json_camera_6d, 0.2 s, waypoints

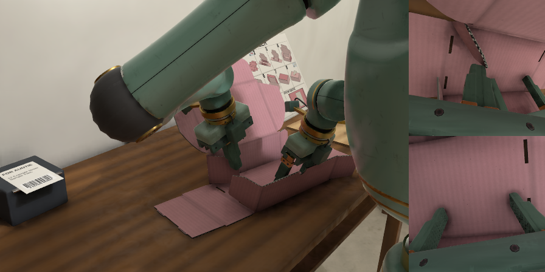R 194 89 951, -24 76 60, 74 -26 63, 89. L 65 56 903, 27 78 56, 74 -54 40, 0. Base. Camera 463, 0 -92 -38
{"right": {"position": [0.194, 0.089, 0.951], "rotation": [-0.634, -0.590, 0.500, 0.736, -0.260, 0.626], "gripper": 0.089}, "left": {"position": [0.065, 0.056, 0.903], "rotation": [-0.617, -0.300, 0.727, 0.738, -0.543, 0.402], "gripper": 0.000}, "base": [0.000, 0.000, 0.000]}

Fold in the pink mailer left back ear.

{"right": {"position": [0.195, 0.100, 0.956], "rotation": [-0.629, -0.584, 0.514, 0.743, -0.257, 0.617], "gripper": 0.090}, "left": {"position": [0.057, 0.028, 0.873], "rotation": [-0.613, -0.298, 0.732, 0.766, -0.454, 0.456], "gripper": 0.020}, "base": [0.000, 0.000, 0.000]}
